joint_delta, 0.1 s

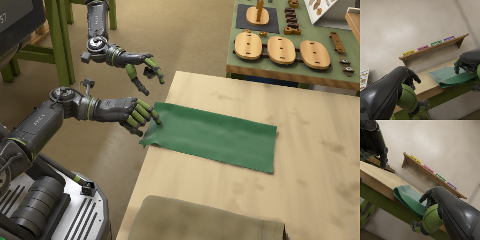R joints 27 25 -86 112 -54 -82 93, 420 -13 795, 72 7 -69, 70 0 72, 35, tips 15 12 124, 15 81 125, 6 44 75, -10 40 66, -21 39 60. L joints 17 60 -75 125 -67 -52 126, 398 141 823, 66 -40 -63, -69 0 -72, 31, tips 15 -15 124, 15 -79 125, 6 -44 74, -10 -40 66, -21 -39 60. Torso joints 383. Base. Camera 590 -699 1383, -10 78 -62, 98 17 6

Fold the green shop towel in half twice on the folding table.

R522496506479523516509499t500500500i500500500m500500500r500500500l500500500 L496496499488480498513500t500500500r500500500l500500500 B500500500
